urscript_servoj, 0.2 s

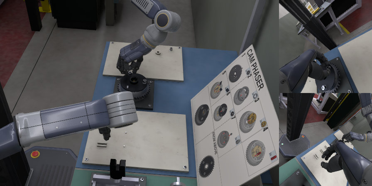R joints 68 68 -91 90 105 -87 -88, 388 -238 113, 0 0 -100, -34 94 0, 10, tips 15 35 125, 23 59 125, 6 60 125, -10 40 66, -21 39 60. L joints 17 72 -93 60 105 -100 -126, 432 86 79, 1 0 -100, 99 16 1, 13, tips 15 -33 124, 24 -61 125, 7 -61 125, -10 -40 66, -22 -39 60. Torso joints 704. Base. Camera 487 -793 802, -1 73 -69, 100 6 4
servoj([1.1792, 1.1810, -1.5964, 1.5744, 1.8268, -1.5118, -1.5438]) # right
rq_move(229) # right
set_thumb([0.015, 0.035, 0.125]) # right
set_index([0.023, 0.059, 0.125]) # right
set_middle([0.006, 0.060, 0.125]) # right
set_ring([-0.010, 0.040, 0.066]) # right
set_little([-0.021, 0.039, 0.060]) # right
servoj([0.2979, 1.2562, -1.6250, 1.0493, 1.8362, -1.7505, -2.2049]) # left
rq_move(220) # left
set_thumb([0.015, -0.033, 0.124]) # left
set_index([0.024, -0.061, 0.125]) # left
set_middle([0.007, -0.061, 0.125]) # left
set_ring([-0.010, -0.040, 0.066]) # left
set_little([-0.022, -0.039, 0.060]) # left
set_torso([0.704])
set_base([0.000, 0.000, 0.0000])

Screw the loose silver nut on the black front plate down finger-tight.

servoj([1.1810, 1.1782, -1.5993, 1.5737, 1.8239, -1.5100, -1.5469]) # right
rq_move(227) # right
set_ring([-0.010, 0.040, 0.065]) # right
servoj([0.4770, 1.1993, -1.5892, 1.1827, 1.8556, -1.5635, -1.8299]) # left
rq_move(221) # left
set_torso([0.706])
